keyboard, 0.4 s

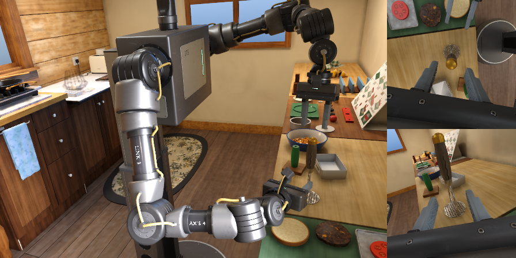R 278 510 741, 66 13 74, 75 -3 -66, 52. L 344 358 828, -8 98 -17, -76 5 64, 50. Base. Camera 632, -3 39 92, 100 7 0

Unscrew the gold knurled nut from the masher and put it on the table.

R> d8 f23 w16 i1 q1 j1 x2 L> d2 f2 i7 q1 l3
